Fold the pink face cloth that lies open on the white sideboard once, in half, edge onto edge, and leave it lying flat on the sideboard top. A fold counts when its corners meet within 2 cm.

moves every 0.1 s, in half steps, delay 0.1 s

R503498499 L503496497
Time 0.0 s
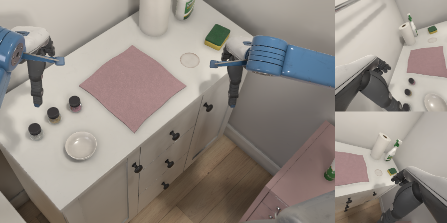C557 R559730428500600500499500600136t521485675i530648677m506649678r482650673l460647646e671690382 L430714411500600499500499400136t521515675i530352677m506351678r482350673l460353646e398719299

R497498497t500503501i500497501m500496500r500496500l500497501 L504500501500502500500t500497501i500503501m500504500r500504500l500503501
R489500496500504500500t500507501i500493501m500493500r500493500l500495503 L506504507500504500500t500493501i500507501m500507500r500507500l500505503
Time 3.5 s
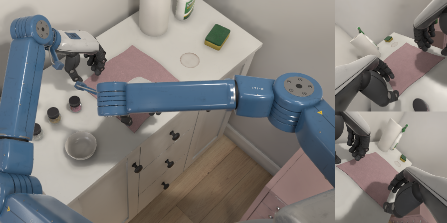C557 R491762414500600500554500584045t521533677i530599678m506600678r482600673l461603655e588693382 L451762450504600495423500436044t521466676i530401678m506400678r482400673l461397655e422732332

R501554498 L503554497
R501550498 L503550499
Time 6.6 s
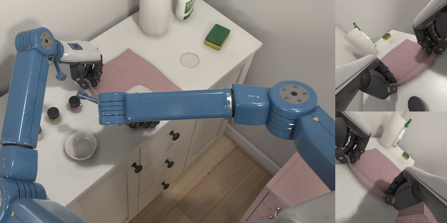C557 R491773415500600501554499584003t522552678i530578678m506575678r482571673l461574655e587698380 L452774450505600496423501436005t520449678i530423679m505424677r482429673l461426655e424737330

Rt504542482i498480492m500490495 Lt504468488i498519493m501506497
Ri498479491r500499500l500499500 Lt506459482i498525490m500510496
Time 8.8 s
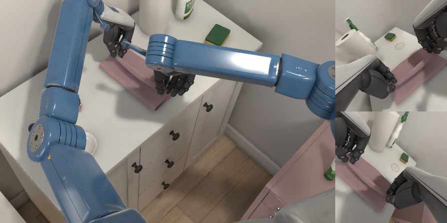C557 R512761439488598487553517583000t521556677i528578678m505575677r482570673l461573655e613688389 L473762474493598481424483438000t517442675i532426679m505422678r482430673l461427655e445720363

L501496498
R503498497
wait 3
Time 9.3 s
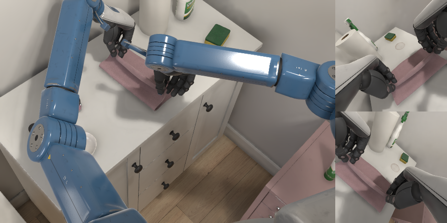C557 R512761439488598487553517583000t521556677i528578678m505575677r482570673l461573655e613688389 L473762474493598481424483438000t517442675i532426679m505422678r482430673l461427655e446720363

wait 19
R507504505 L505502504
R511510510 L510508512
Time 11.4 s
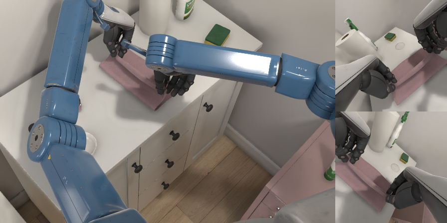C557 R512761439488598487553517583000t521556677i528578678m505575677r482570673l461573655e613688389 L473762474493598481424483438000t517442675i532426679m505422678r482430673l461427655e445720363

R515518516 L515516518
R517522517 L516520519
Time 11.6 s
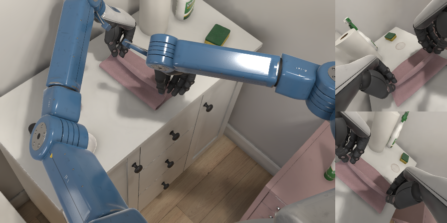C557 R513762441488598487553517583000t521556677i528578678m505575677r482570673l461573655e613689389 L474763476493598481424483438000t517442675i532426679m505422678r482430673l461427655e447720364

R516526514 L515522516
R513528511 L512524513
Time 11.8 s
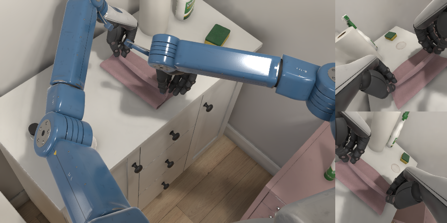C557 R514765443488598487553517583000t521556677i528578678m505575677r482570673l461573655e614690389 L476766478493598481424483438000t517442675i532426679m505422678r482430673l461427655e449719366

R511522506 L508518507
R508514503e492504499 L506512502
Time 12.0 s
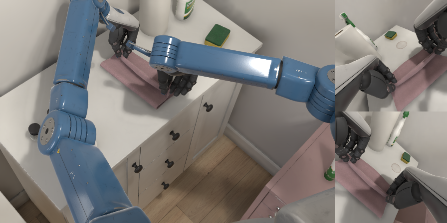C557 R515767444488598487553518583000t521556677i528578678m505575677r482570673l461573655e614692389 L476768480493598481424483438000t517442675i532426679m505422678r482430673l461427655e451719367

L503504499
R503500497 L501500498
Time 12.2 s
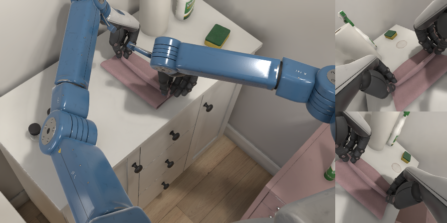C557 R516769445488598487553517583000t521556677i528578678m505575677r482570673l461573655e614692389 L477770480493598481424483438000t517442675i532426679m505422678r482430673l461427655e452720367

hold
hold
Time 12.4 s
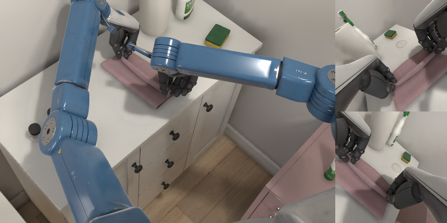C557 R516769444488598487553517583000t521556677i528578678m505575677r482570673l461573655e614692389 L477770480493598481424483438000t517442675i532426679m505422678r482430673l461427655e452720367

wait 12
Rt505539482 Lt508465484r500499500
Rt503528488i501486494m501496497r500504500l499504501 Lt507476490i497514494m501506497r500495500l499496501
Rt501506496i501500498m500506499r500510500l499508500 Lt505497498i498498498m501497499r500487500l500491500
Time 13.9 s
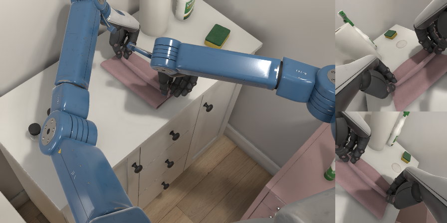C557 R516769444488598487553517583000t521556677i528578678m505575677r482570673l461573655e614692389 L477770480493598481424483438000t517442675i532426679m505422678r482430673l461427655e452720367

Rt500491499i501509499m500512500r500516501l500517500 Lt504511501i498485501m500490500r501490499l499485500
Rt499487500i500510500m500512501r500514500 Lt504515502i498485500m500490500r500486500l500489500
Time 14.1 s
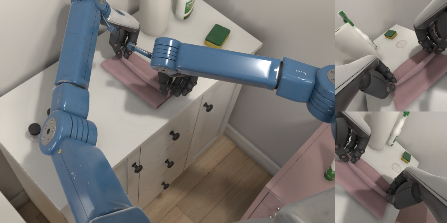C557 R516769444488598487553517583000t522556677i529578678m506576677r482573673l460576655e614692389 L477770480493598481424483438000t517442675i532425679m506422678r482427673l461424655e452720367

Rt499486501i500509501m500509501 Lt502515502i499490499l500491500
Rt500494501i500503501m500503501l500503500 Lt500506501i500498499
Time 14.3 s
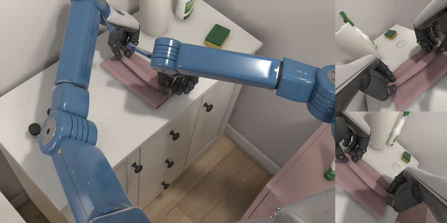C557 R516769444488598487553517583015t522549676i530586677m506586677r482586673l461589655e614692389 L477770480493598481424483438016t521450676i530413679m506413678r483417672l461413655e452720367

Rt500500501 Lt500501500i500502499m500500501
Rt500499500i500501500m500501500r500503500l500503500 L503496497t500501500i501500500m500499500r500498500l500497500
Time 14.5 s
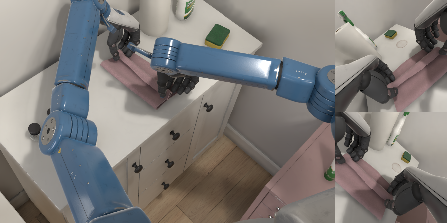C557 R516769444488598487553517583025t521543676i530589678m506589678r482589673l461591655e614692389 L477770480493598481424483438025t522457677i530410678m506411678r482411673l461409655e452720367

R504494501t500496500i500505500m500505500r500506500l500506500 L504494500t500504500i500496500m500495500r500495500l500494500
R506488502t500492500i500508500m500508500r500509500l500509500 L506488500t500508500i500492501m500492500r500492500l500491500
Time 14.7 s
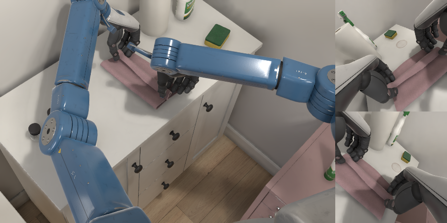C557 R516769444488598487553517583024t521544677i530589678m506589678r482589673l461592655e614692389 L477770480493598481424483438024t522457677i530411678m506411678r482410673l461408655e452720367

R507478505503500499500t500490500i500510500m500510500r500510500l500510500 L508476503503500499500t500510500i500490500m500490500r500490500l500490500
R506466502503500497500t500489500i500511500m500511500r500511500l500511500 L506466502503500497500t500511500i500489500m500490500r500489500l500489500
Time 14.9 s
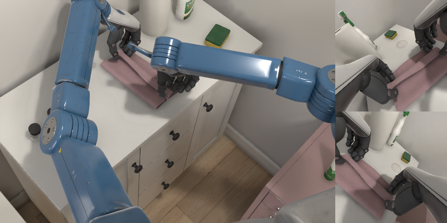C557 R516769445488598487553517583033t521539677i530594678m506594678r482595673l461598655e615691389 L477770481493598481424483438033t521461677i530407678m506406678r482406673l461403655e452719368

R503452499503500497500t500489500i500511500m500511500r500511500l500511500 L503452499505500498500t500511500i500489500m500489500r500489500l500489500
R496440492504500495500t500489500i500511500m500511500r500511500l500510500 L498440493506500496500t500511500i500489500m500489500r500489500l500489500
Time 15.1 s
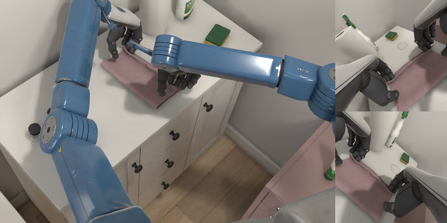C557 R517766446489599488553516583047t521533677i530601678m506601678r482602673l461605655e615690389 L478767481494598483424484438046t521467677i530400678m506400678r482399673l461396655e452719368

R491430484507500494500t500492500m500508500l500507500 L491428484506500496500t500508500i500492500m500492500r500492500l500492500
R481424476507498494500e476456502 L482422474507500494500
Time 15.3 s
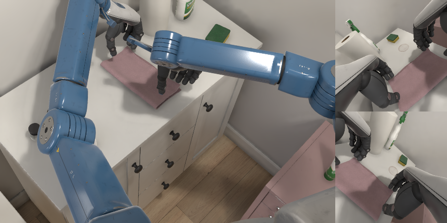C557 R517760445491599489554514583061t521526677i530608678m506608678r482609673l461612655e614687390 L478761481495599485423486437061t521474677i530392678m506392678r482392673l461388655e450718367

R474420467507498494500 L473420464507500494500
R467420458507500494500 L467422458505500491500
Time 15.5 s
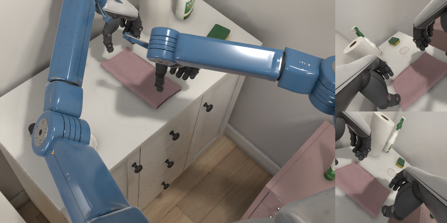C557 R515753443492599492553511584069t521522677i530611678m506612678r482612673l461615655e613683390 L476754479497599487423489437068t521478677i530389678m506388678r482388673l461384655e447718365

R457428448507500492500 L459430451505500491500
R454440447507500492500 L454438445505500493500
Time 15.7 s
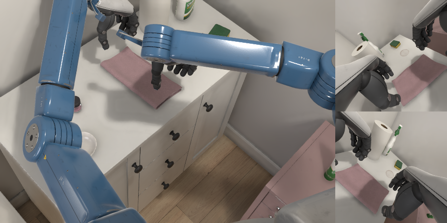C557 R512745440494600495553507584069t521521677i530612678m506612678r482612673l461615655e610678390 L473746475499600490423493437069t521479677i530388678m506388678r482387673l461384655e442718362

R456454447505500493500e442474489 L456454445504500495500
R462468454504500495500e448466489 L462466454502500494500
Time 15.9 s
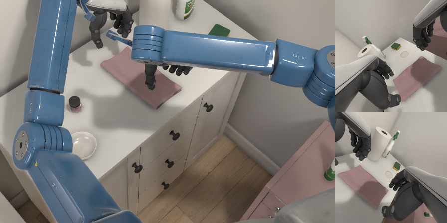C557 R509740436497600497554504584069t521521677i530612678m506612678r482612673l461615655e605675389 L470741472501600492423496436069t521479677i530388678m506388678r482387673l461384655e437719358

R474480467e462464492 L474482467500500496500
R484488479501500498500e473470492 L484488479
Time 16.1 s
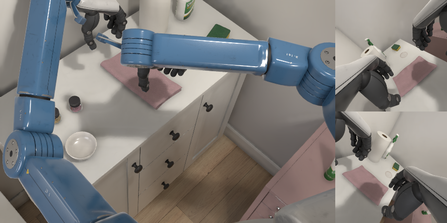C557 R503735430499600500554501584069t521521677i530612678m506612678r482612673l461615655e600672388 L464736466503600495423499436069t521479677i530388678m506388678r482387673l461384655e432720354

R497492490 L495496490498500499500
L500496496
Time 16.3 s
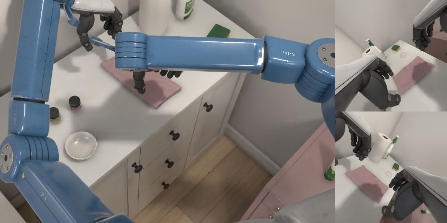C557 R501735428500600500554500584069t521521677i530612678m506612678r482612673l461615655e598668388 L462735464504600495423500436069t521479677i530388678m506388678r482387673l461384655e431720352

hold
R501498496
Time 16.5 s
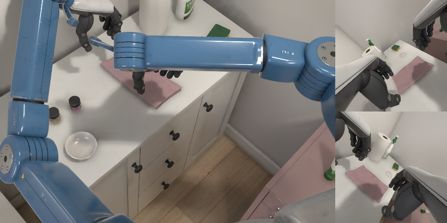C557 R501734427500600500554500584069t521521677i530612678m506612678r482612673l461615655e598667388 L462735463504600495423500436069t521479677i530388678m506388678r482387673l461384655e430721352

hold
hold
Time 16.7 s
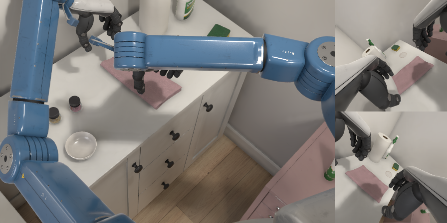C557 R501734427500600500554500584069t521521677i530612678m506612678r482612673l461615655e598667388 L462735463504600495423500436069t521479677i530388678m506388678r482387673l461384655e430721352

hold
R503498499
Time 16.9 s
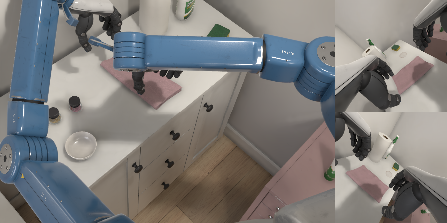C557 R501734427500600500554500584069t521521677i530612678m506612678r482612673l461615655e598667388 L462735463504600495423500436069t521479677i530388678m506388678r482387673l461384655e430720352

hold
hold
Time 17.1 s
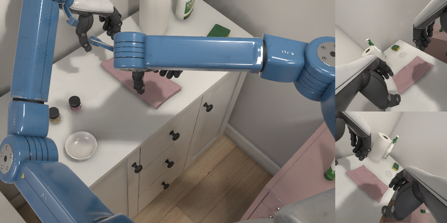C557 R501734427500600500554500584069t521521677i530612678m506612678r482612673l461615655e597667388 L462735463504600495423500436069t521479677i530388678m506388678r482387673l461384655e430720352

hold
hold
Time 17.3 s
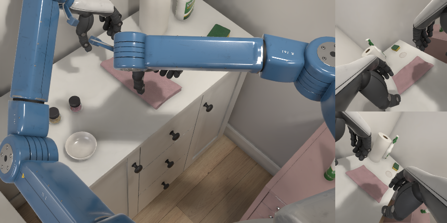C557 R501734427500600500554500584069t521521677i530612678m506612678r482612673l461615655e598667388 L462735463504600495423500436069t521479677i530388678m506388678r482387673l461384655e430720352

L503496497
hold
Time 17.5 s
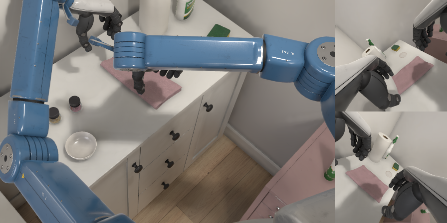C557 R501734427500600500554500584069t521521677i530612678m506612678r482612673l461615655e598667388 L462735463504600495423500436069t521479677i530388678m506388678r482387673l461384655e430720352

hold
hold
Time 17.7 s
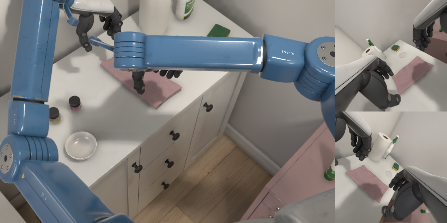C557 R501734427500600500554500584069t521521677i530612678m506612678r482612673l461615655e598667388 L462735463504600495423500436069t521479677i530388678m506388678r482387673l461384655e430720352

hold
hold
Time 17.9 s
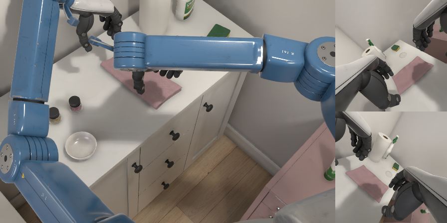C557 R501734427500600500554500584069t521521677i530612678m506612678r482612673l461615655e598667388 L462735463504600495423500436069t521479677i530388678m506388678r482387673l461384655e430720352

done
